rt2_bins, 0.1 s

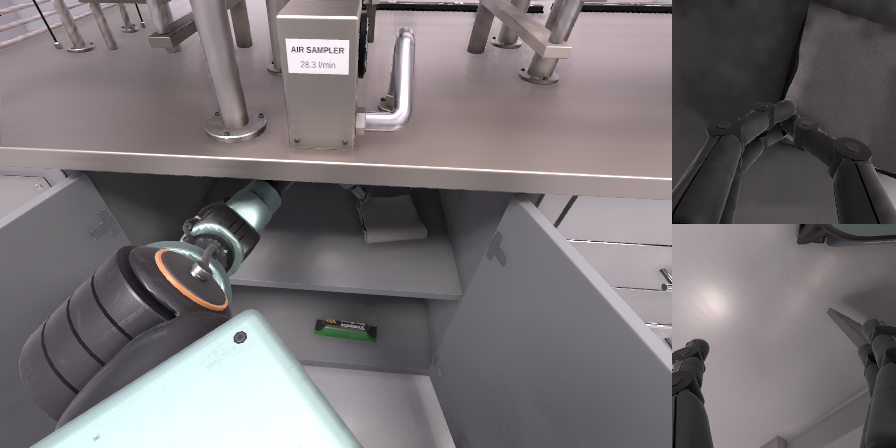R 328 -237 348, 0 0 -100, 0 100 0, 126, tips 0 -75 146, 12 74 147, -12 74 147. L 614 551 448, 53 -18 -83, -32 -95 0, 0, tips 0 6 146, 12 2 145, -12 -4 148. Head 50 44. Camera 105 64 1021, 46 55 -70, 76 -64 0

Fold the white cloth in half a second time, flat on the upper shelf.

0 128 128 128 128 128 128 0 128 128 128 128 128 128 128 128 128 128 128 128 128 128 128 255 128 128 128 128 128 128 128 128 128 128 128
